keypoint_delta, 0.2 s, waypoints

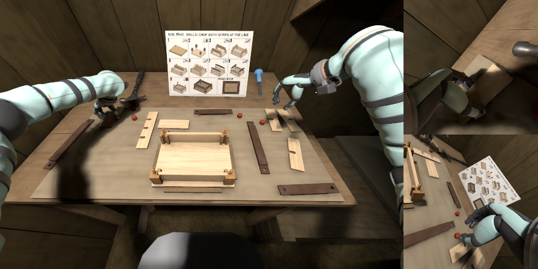R 255 283 360, 0 100 0, -49 0 87, 22, tips 13 22 105, 20 56 106, 5 57 106. L -418 440 467, -1 100 0, 100 1 -5, 49, tips 13 -7 105, 20 -68 105, 6 -70 105. Base. Head 1 42. Camera 464, 0 77 64, 100 0 0

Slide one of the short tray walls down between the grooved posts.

R500500499501499497497499505t500500500 L500500501481500500518499498t501480497i499511499m500511498 B501500500 E500500
